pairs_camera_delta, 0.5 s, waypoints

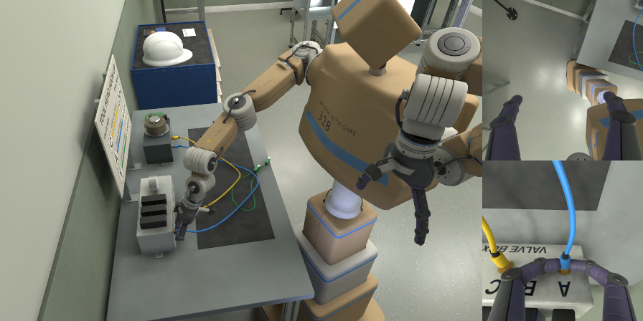R -211 234 1147, -40 72 57, 14 66 -74, 8, tips 0 -9 129, 0 15 130. L 277 91 656, 0 75 66, -46 -59 67, 126, tips 0 75 146, 0 -74 147. Base. Camera 975, -1 -75 -66

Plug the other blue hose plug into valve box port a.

R: position x=-8 y=-2 z=-2 rotation rx=-0.2 ry=-0.1 rz=+0.7 grip=-8 thumb thumb_x=+0 thumb_y=+16 thumb_z=-11 index index_x=+0 index_y=-24 index_z=-16 | L: position x=+1 y=+0 z=+0 rotation rx=+0.0 ry=+0.0 rz=+0.0 | base forward=+0 left=+0 turn_left=+0.0
